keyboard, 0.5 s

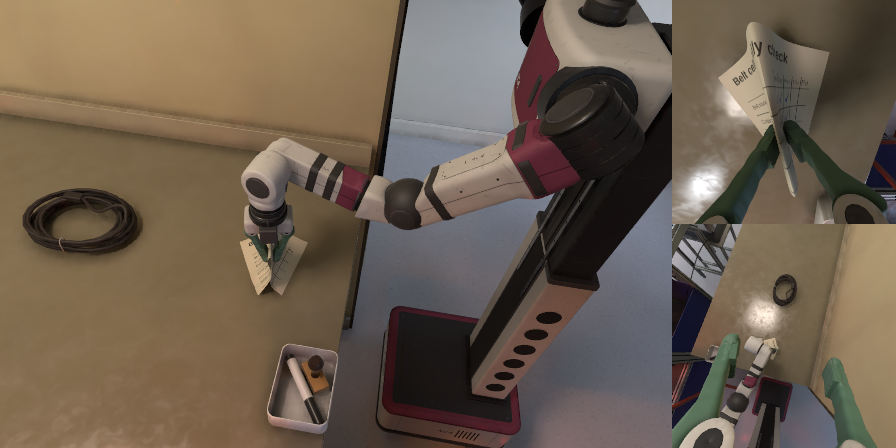R -57 174 704, -51 86 -2, 12 9 99, 100. L -88 756 584, 0 100 0, 100 0 9, 2. Camera 812, 4 75 66, 100 -6 0

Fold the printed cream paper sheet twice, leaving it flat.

L> a3 r13 s3 i1 e2 j3 x2
